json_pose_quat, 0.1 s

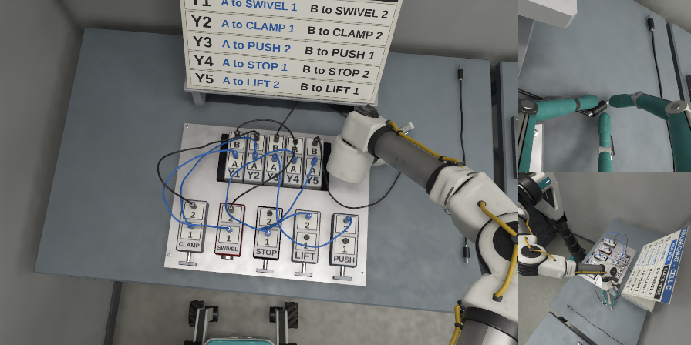R 680 -397 27, 44 -56 -70, -56 -78 28, 16, tips 0 -15 199, 12 7 198, -12 7 198. Base. Camera 310 -67 1083, 24 1 -97, 2 -100 -1
{"arm": {"position": [0.680, -0.397, 0.027], "rotation": [0.235, 0.893, -0.234, 0.306], "gripper": 0.016, "thumb": [0.000, -0.015, 0.199], "index": [0.012, 0.007, 0.198], "middle": [-0.012, 0.007, 0.198]}, "base": [0.000, 0.000, 0.000]}

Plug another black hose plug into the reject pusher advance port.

{"arm": {"position": [0.682, -0.399, 0.015], "rotation": [0.231, 0.895, -0.226, 0.308], "gripper": 0.012, "index": [0.011, 0.006, 0.198], "middle": [-0.011, 0.007, 0.198]}}
